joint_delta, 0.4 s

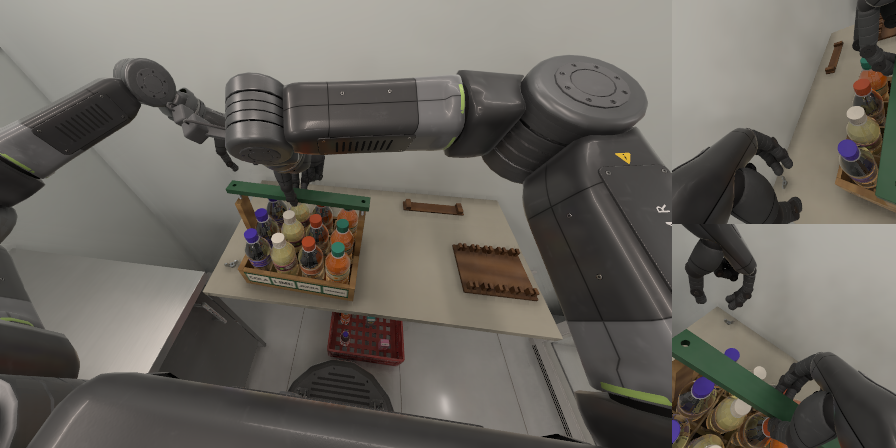R joints 107 -4 -89 95 71 -96 102, 398 134 1172, -1 1 -100, 100 -6 -1, 25, tips 15 27 124, 24 67 125, 7 67 125, -10 43 56, -22 42 51. L joints 93 63 -81 91 100 -65 -15, 516 301 1151, 0 0 -100, -73 68 0, 34, tips 15 -23 124, 24 -72 125, 6 -71 125, -10 -41 66, -21 -39 59. Torso joints 396. Head 7 50. Camera 69 13 1484, 64 8 -77, 12 -99 0

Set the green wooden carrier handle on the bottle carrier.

R499498497501497498504485t502520494i499489497m499491497r500500500l500500500 Lt500500500i500500500m500500500r500500499l500500500
